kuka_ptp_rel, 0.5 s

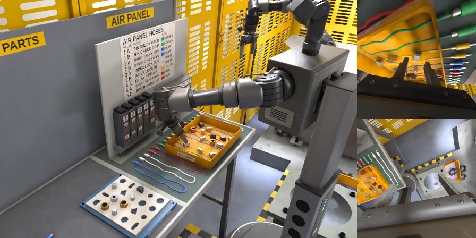R joints 129 36 -133 86 -75 32 132, 565 -386 366, 0 0 -100, 0 -100 0, 110. L joints 75 38 -102 82 -57 20 21, 504 218 57, -20 -46 -87, 91 -41 0, 41. Torso joints 855. Base. Camera -390 1188 936, 60 -62 -50, -71 -70 2

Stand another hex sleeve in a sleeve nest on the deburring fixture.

L: PTP_REL {A1 -2.80, A2 -1.77, A3 -0.83, A4 -4.11, A5 1.94, A6 -0.08, A7 -2.47}
